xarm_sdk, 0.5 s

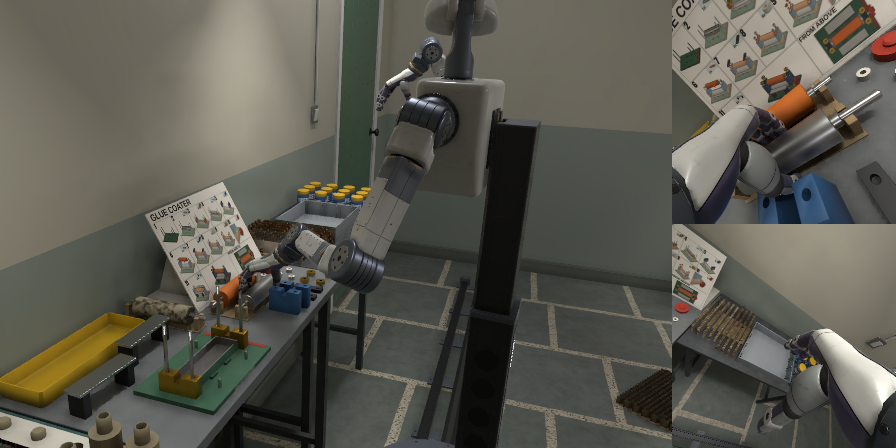R 340 -422 515, 0 0 -100, 100 0 0, 96, tips 15 -12 123, 21 106 124, 4 106 125, -13 107 122, -28 104 102. L 516 170 37, 14 2 -99, -99 -9 -14, 56, tips 15 -11 124, 21 -82 125, 4 -82 125, -13 -82 122, -28 -85 109. Base. Camera -241 1412 701, 37 -88 -30, -91 -40 4
right.set_servo_cartesian([340.1, -422.5, 515.3, -180.0, 0.0, 90.0])
right.set_gripper_position(850)
right.move_thumb(15.0, -12.0, 123.1)
right.move_index(21.1, 105.7, 124.2)
right.move_middle(4.0, 106.2, 125.3)
right.move_ring(-12.5, 106.7, 121.6)
right.move_little(-28.1, 104.4, 102.2)
left.set_servo_cartesian([515.9, 169.8, 36.9, -171.9, 0.2, -85.0])
left.set_gripper_position(494)
left.move_thumb(15.1, -11.3, 124.4)
left.move_index(21.0, -81.9, 125.4)
left.move_middle(4.4, -82.2, 125.0)
left.move_ring(-12.6, -82.3, 121.6)
left.move_little(-27.6, -84.6, 109.2)
base.move(0.0, 0.0, 0.0)

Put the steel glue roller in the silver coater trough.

right.set_servo_cartesian([340.2, -422.5, 515.3, -180.0, 0.0, 90.0])
left.set_servo_cartesian([517.6, 170.2, 32.2, -171.9, 0.2, -85.0])
left.set_gripper_position(495)
left.move_thumb(15.2, -10.7, 124.4)
left.move_index(21.0, -81.7, 125.4)
left.move_ring(-12.6, -82.5, 121.6)
left.move_little(-27.5, -83.9, 109.1)
base.move(0.0, -0.1, 0.0)
